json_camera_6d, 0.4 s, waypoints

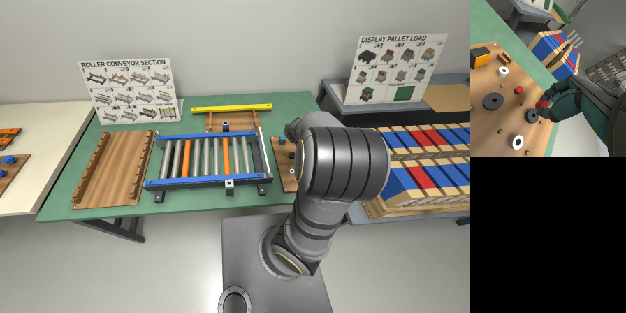R 293 11 679, 0 57 82, 100 -7 5, 10, tips 13 28 104, 19 52 105, 6 50 105. Base. Camera 1466, 0 -57 -82
{"arm": {"position": [0.293, 0.011, 0.679], "rotation": [-0.088, -0.822, 0.563, 0.996, -0.072, 0.051], "gripper": 0.010, "thumb": [0.013, 0.028, 0.104], "index": [0.019, 0.052, 0.105], "middle": [0.006, 0.050, 0.105]}, "base": [0.000, 0.000, 0.000]}

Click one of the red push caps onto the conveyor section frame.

{"arm": {"position": [0.166, 0.013, 0.636], "rotation": [-0.130, -0.816, 0.563, 0.991, -0.107, 0.074], "gripper": 0.000, "thumb": [0.015, 0.046, 0.097], "index": [0.018, 0.041, 0.102], "middle": [0.005, 0.040, 0.101]}, "base": [0.000, 0.000, 0.000]}
